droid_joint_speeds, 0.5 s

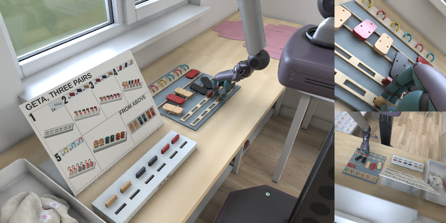R joints 22 80 -5 121 -17 -62 -2, 379 -104 33, 5 -1 -100, 99 -10 5, 3, tips 15 37 124, 24 55 126, 6 55 126, -10 41 58, -21 40 53. Torso joints 863. Base. Camera 58 839 703, 41 -67 -61, -85 -52 0

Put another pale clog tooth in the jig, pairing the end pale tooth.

[-0.19, -0.25, 0.18, 0.33, 0.27, -0.12, -0.05, 1.00, 0.000, 0.000, 0.000, 0.000, 0.000, 0.000, 0.000, 0.000, 0.000, 0.000, 0.002, -0.002, -0.001, 0.002, -0.002, 0.000, 0.000, 0.000, 0.000]
